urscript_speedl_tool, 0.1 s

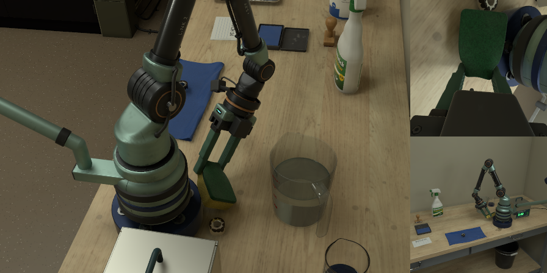R -45 775 725, -46 82 -35, -76 -56 -33, 39. Camera 825, -5 69 73, 100 7 0

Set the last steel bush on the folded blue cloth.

speedl(in_tool([-0.047, -0.002, -0.008, 0.04, 0.20, -0.28]), a=5)
rq_move(138)
